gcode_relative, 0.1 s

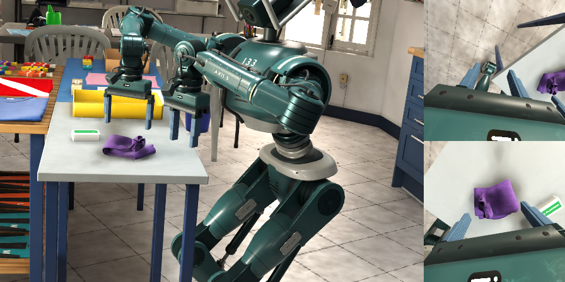R 441 -18 94, 1 0 -100, 76 -65 1, 110. L 387 253 122, 1 -1 -100, 35 -94 1, 60. Base. Camera 991 1651 559, -42 -86 -28, -91 42 8

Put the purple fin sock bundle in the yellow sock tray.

T1 G91 G1 X-1.0 Y-1.1 Z-13.9
